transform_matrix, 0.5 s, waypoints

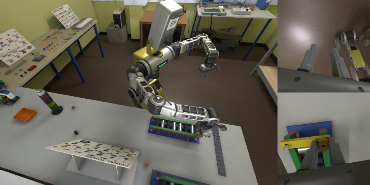R 562 -134 872, 0 0 -100, 64 -77 0, 24. L 320 300 927, 0 0 -100, -41 -91 0, 30. Base. Camera 587 -632 1665, -51 43 -74, 67 74 -4
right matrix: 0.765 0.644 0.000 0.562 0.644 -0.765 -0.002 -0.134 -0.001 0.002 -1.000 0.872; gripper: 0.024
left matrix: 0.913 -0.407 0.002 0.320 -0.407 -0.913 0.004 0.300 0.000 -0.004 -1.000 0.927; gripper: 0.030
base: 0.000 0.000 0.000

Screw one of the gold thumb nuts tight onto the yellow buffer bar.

right matrix: 0.885 -0.465 -0.002 0.562 -0.465 -0.885 -0.001 -0.134 -0.001 0.002 -1.000 0.872; gripper: 0.000
left matrix: 0.913 -0.408 0.002 0.320 -0.408 -0.913 0.004 0.300 0.000 -0.004 -1.000 0.927
